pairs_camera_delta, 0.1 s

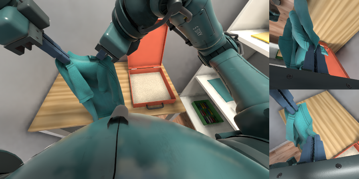R -95 -104 262, -66 16 74, 26 -87 42, 5. L -201 -92 254, 14 35 93, -40 -83 38, 3. Base. Camera 534, 0 -60 -80

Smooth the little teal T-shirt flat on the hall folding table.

R: position x=-3 y=-6 z=+27 rotation rx=-1.0 ry=+2.3 rz=+1.4 grip=+2 | L: position x=-3 y=-6 z=+27 rotation rx=-0.5 ry=-0.9 rz=-1.2 grip=-3 | base forward=+0 left=+0 turn_left=+0.0
